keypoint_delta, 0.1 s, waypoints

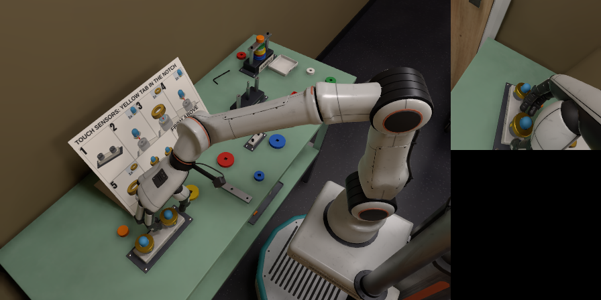R -176 828 381, 0 100 1, -84 0 -55, 60, tips 22 26 176, 34 106 178, 9 107 178, -14 57 94, -30 56 85. Camera 1749, -2 81 59, 100 2 0

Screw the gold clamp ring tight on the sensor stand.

R498501502465500531536499462t500500500i500501500r500500500l500500500
